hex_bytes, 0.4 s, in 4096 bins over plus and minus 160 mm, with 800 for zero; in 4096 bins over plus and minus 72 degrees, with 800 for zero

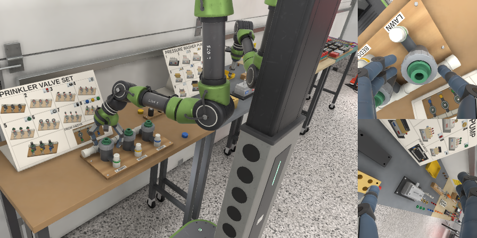R 332 531 1570, -8 71 70, -8 -71 70, 126, tips 0 -75 146, 12 74 147, -12 74 147. L -207 703 970, 1 100 0, -100 1 -9, 69, tips 0 43 146, 12 -42 147, -12 -42 147. Camera 792, 5 50 86, 99 -11 0

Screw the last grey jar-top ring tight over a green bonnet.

80080080080080080000080080080080080080080080080080980C8037F37F8348744800800800800800800800800800
